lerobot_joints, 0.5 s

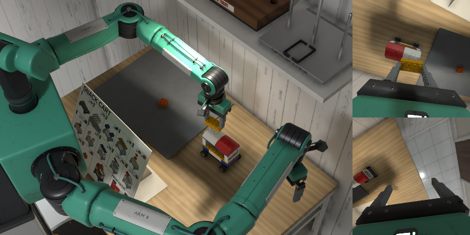R joints 97 55 -94 83 -86 93 -152, 655 -413 320, 0 0 -100, 0 -100 0, 110. L joints 89 11 -101 79 91 -79 -87, 628 -25 194, 0 0 -100, -42 91 0, 57. Torso joints 726. Base. Camera 116 -1002 1580, 22 59 -78, 90 -42 -6
{"right_j1.pos": 97.0, "right_j2.pos": 55.2, "right_j3.pos": -93.5, "right_j4.pos": 83.1, "right_j5.pos": -86.5, "right_j6.pos": 92.6, "right_j7.pos": -152.0, "right_grip.pos": 100, "left_j1.pos": 89.3, "left_j2.pos": 10.6, "left_j3.pos": -101.1, "left_j4.pos": 78.5, "left_j5.pos": 91.2, "left_j6.pos": -78.9, "left_j7.pos": -87.3, "left_grip.pos": 52, "t1.pos": 725.6, "forward.pos": 0.0, "left.pos": 0.0, "turn_left.pos": 0.0}

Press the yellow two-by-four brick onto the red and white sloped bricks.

{"right_j1.pos": 96.6, "right_j2.pos": 55.2, "right_j3.pos": -93.7, "right_j4.pos": 83.3, "right_j5.pos": -86.6, "right_j6.pos": 92.1, "right_j7.pos": -151.9, "right_grip.pos": 100, "left_j1.pos": 86.5, "left_j2.pos": 5.3, "left_j3.pos": -101.5, "left_j4.pos": 72.0, "left_j5.pos": 89.9, "left_j6.pos": -77.3, "left_j7.pos": -94.7, "left_grip.pos": 42, "t1.pos": 730.1, "forward.pos": -0.1, "left.pos": 0.0, "turn_left.pos": 0.0}
